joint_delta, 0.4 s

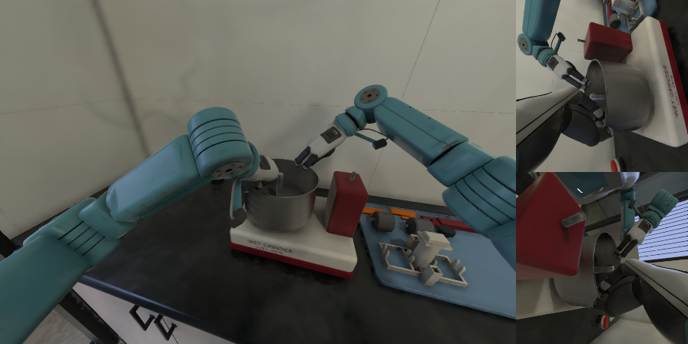R joints 107 23 -70 43 120 -90 -108, 654 -141 209, 42 28 -86, -56 83 1, 2, tips 15 37 124, 22 53 126, 4 55 125. L joints 91 13 -57 111 39 -102 5, 545 19 209, 51 34 -79, -55 83 0, 2, tips 15 -37 124, 21 -53 125, 5 -54 124. Torso joints 219. Base. Head 0 29. Camera 197 0 448, 87 0 -49, 0 -100 0

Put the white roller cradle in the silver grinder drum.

R546553493577503517634521t500491500i500513500m500511500 L619502483445601511521518t500508500i500489500m500489501 T501 B500500500
